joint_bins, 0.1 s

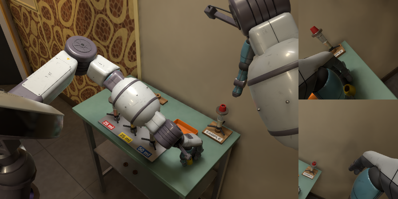R joints 114 36 -46 107 66 -116 54, 678 -143 545, 0 0 -100, 100 0 0, 119, tips 21 -13 152, 30 130 154, 6 130 155. L joints 117 33 -119 112 41 -64 100, 698 42 23, 0 0 -100, -100 -1 0, 39, tips 21 -28 154, 34 -87 155, 9 -88 155. Torso joints 478. Base. Camera 120 -386 934, 50 59 -63, 75 -66 -2

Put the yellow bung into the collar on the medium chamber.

128 128 128 128 128 128 128 255 128 128 128 128 128 128 128 128 128 128 128 128 128 128 128 128 53 128 127 128 128 129 128 128 129 128 128 128 128 128
